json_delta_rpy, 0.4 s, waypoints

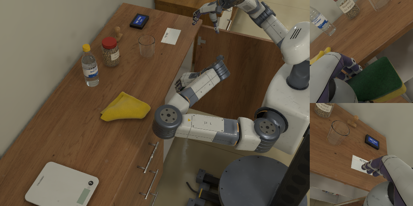R 519 -167 995, 0 0 -100, 100 0 0, 96, tips 15 -12 123, 21 106 124, 4 106 125, -13 107 122, -28 104 102. L 454 78 827, 10 0 -99, -98 -17 -10, 43, tips 15 -17 124, 21 -75 125, 4 -76 125, -13 -70 121, -28 -71 109. Base. Camera -47 1060 1987, 38 -54 -75, -83 -57 0

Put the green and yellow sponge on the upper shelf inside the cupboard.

{"right": {"position": {"x": -0.1, "y": 0.2, "z": 0.0}}, "left": {"position": {"x": 0.3, "y": -54.7, "z": -88.1}, "rotation": {"roll": -0.5, "pitch": -0.5, "yaw": 1.0}, "grip": 0.32, "thumb": {"thumb_x": -0.1, "thumb_y": -3.5, "thumb_z": 0.4}, "index": {"index_x": 0.0, "index_y": 3.0, "index_z": 0.0}, "middle": {"middle_x": 0.0, "middle_y": 1.0, "middle_z": 0.1}, "ring": {"ring_x": 0.2, "ring_y": 0.1, "ring_z": 0.6}, "little": {"little_x": 0.2, "little_y": -0.4, "little_z": 0.0}}, "base": {"forward": -0.1, "left": 0.0, "turn_left": 0.0}}
